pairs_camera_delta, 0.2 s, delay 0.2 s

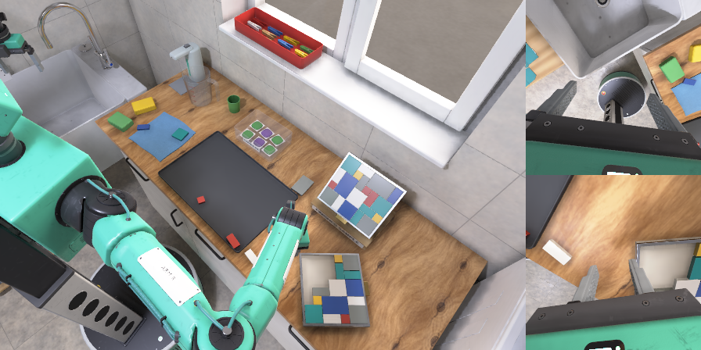R 75 242 1030, 1 56 83, 100 -8 5, 48. L -853 -379 1179, 0 56 83, 100 -7 5, 110. Base. Camera 1065, 0 -56 -83

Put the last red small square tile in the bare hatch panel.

R: position x=-77 y=-57 z=+35 rotation rx=-0.2 ry=-3.5 rz=-4.3 grip=-4 | L: position x=+0 y=+0 z=+0 rotation rx=+0.0 ry=+0.1 rz=-0.1 | base forward=+0 left=+0 turn_left=+0.0
